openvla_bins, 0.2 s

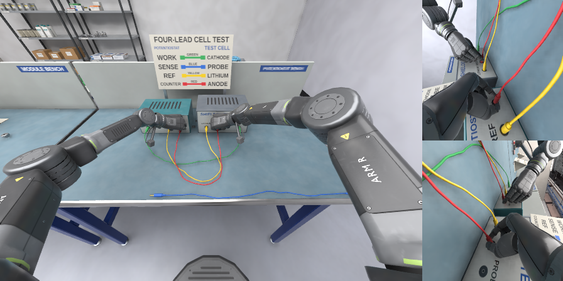R 34 -64 758, 0 14 99, -100 0 0, 0, tips 16 36 124, 17 58 125, 7 45 62, -10 43 56, -22 42 51. L -166 -66 757, -1 5 100, -100 1 -1, 8, tips 14 -31 125, 16 -64 127, 6 -43 74, -10 -40 66, -22 -40 59. Base. Head 0 40. Camera 522, 0 -73 -68

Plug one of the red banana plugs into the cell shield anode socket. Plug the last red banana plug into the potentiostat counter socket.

127 130 127 128 128 128 0 129 127 128 128 129 129 128 128 128 128 128 128 128 128 128 128 132 128 128 128 128 34 128 128 129 128 132 127 128 128 128 128 128 128 128 128 128 128 128 128 128 128
